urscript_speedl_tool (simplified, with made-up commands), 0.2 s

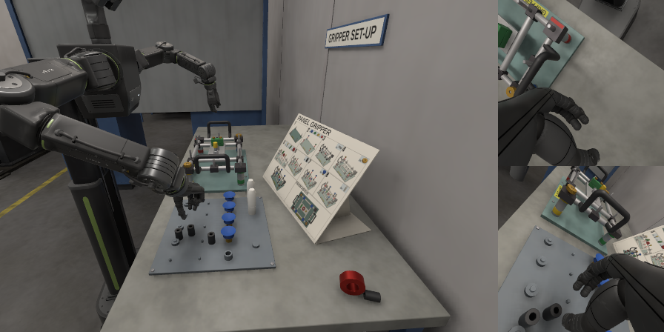R -172 392 543, 0 100 0, 31 0 95, 30, tips 13 18 105, 20 60 105, 5 60 105, -9 34 56, -18 33 50. L -197 274 1363, 15 69 71, -6 -71 71, 32, tips 12 -17 104, 20 -61 106, 5 -62 105, -8 -34 55, -18 -33 50. Base. Camera 477, 0 43 90, 100 1 0

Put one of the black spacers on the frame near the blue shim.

right: speedl(in_tool([0.003, 0.006, 0.079, -0.01, 0.01, -0.28]), a=5)
right: rq_move(160)
right: set_thumb([0.000, 0.000, 0.000])
right: set_index([0.000, 0.000, 0.000])
right: set_middle([0.000, 0.000, 0.000])
right: set_ring([0.000, 0.000, 0.000])
right: set_little([0.000, 0.000, 0.000])
left: speedl(in_tool([0.000, 0.000, 0.000, 0.00, 0.00, 0.00]), a=5)
left: rq_move(153)
left: set_thumb([0.000, 0.000, 0.000])
left: set_index([0.000, 0.000, 0.000])
left: set_middle([0.000, 0.000, 0.000])
left: set_ring([0.000, 0.000, 0.000])
left: set_little([0.000, 0.000, 0.000])
set_base([0.000, 0.000, 0.00])
